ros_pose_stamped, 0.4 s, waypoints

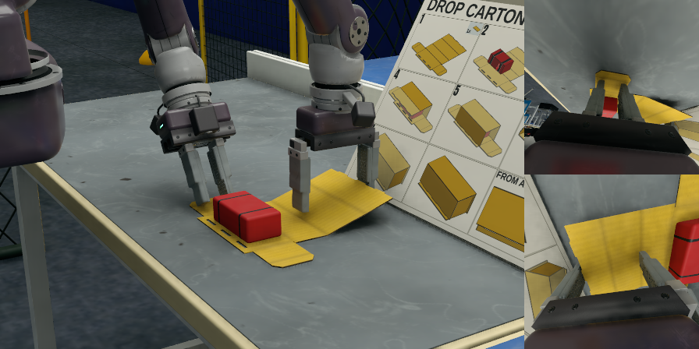R 522 -23 23, -3 0 -100, -100 -1 3, 94. L 392 83 19, 1 -50 -86, 100 1 1, 27. Base. Camera -74 -965 416, 44 84 -31, 88 -47 -3
right_pose: {position: {x: 0.5219, y: -0.0226, z: 0.0228}, orientation: {x: 0.711, y: -0.703, z: -0.012, w: 0.009}}
right_gripper: {position: 0.0940}
left_pose: {position: {x: 0.3923, y: 0.0828, z: 0.0190}, orientation: {x: 0.680, y: 0.685, z: -0.181, w: 0.187}}
left_gripper: {position: 0.0266}
base: {forward: 0.0000, left: 0.0000, turn_left: 0.000}

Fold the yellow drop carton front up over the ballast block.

right_pose: {position: {x: 0.5107, y: -0.0223, z: 0.0478}, orientation: {x: 0.712, y: -0.702, z: -0.006, w: 0.008}}
left_pose: {position: {x: 0.3924, y: 0.0826, z: 0.0149}, orientation: {x: 0.681, y: 0.687, z: -0.178, w: 0.181}}
left_gripper: {position: 0.0265}
